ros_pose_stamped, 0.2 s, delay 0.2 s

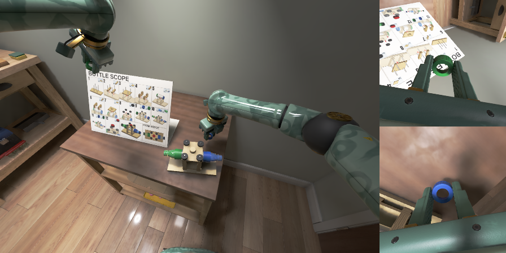R 579 -66 816, 9 6 -99, 60 -80 0, 31. L 614 355 1119, 32 59 -74, 41 62 67, 30. Base. Head 3 48. Camera 160 4 1334, 67 3 -74, 5 -100 0
right_pose: {position: {x: 0.5785, y: -0.0659, z: 0.8159}, orientation: {x: -0.948, y: -0.314, z: -0.051, w: 0.016}}
right_gripper: {position: 0.0306}
left_pose: {position: {x: 0.6137, y: 0.3547, z: 1.1187}, orientation: {x: 0.258, y: 0.896, z: 0.353, w: 0.076}}
left_gripper: {position: 0.0303}
base: {forward: 0.0000, left: 0.0000, turn_left: 0.000}
head: {pan: 0.052, tilt: 0.833}

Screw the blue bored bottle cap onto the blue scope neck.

right_pose: {position: {x: 0.5787, y: -0.0662, z: 0.8156}, orientation: {x: -0.948, y: -0.314, z: -0.050, w: 0.016}}
right_gripper: {position: 0.0278}
left_pose: {position: {x: 0.5946, y: 0.3257, z: 1.0721}, orientation: {x: 0.171, y: 0.951, z: 0.208, w: 0.152}}
left_gripper: {position: 0.0275}
